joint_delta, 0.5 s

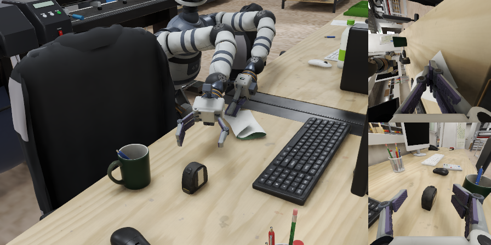R joints 131 -14 -67 90 -55 0 -51, 518 -613 104, 32 -90 -31, -94 -34 0, 98. L joints 128 -4 61 82 19 -7 -4, 420 -265 18, 6 -89 -45, -3 45 -89, 0. Torso joints 359. Camera 982 -1301 594, -53 71 -46, 81 58 -4

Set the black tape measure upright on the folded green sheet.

R327540369446602616545490 L499497496497502497503500
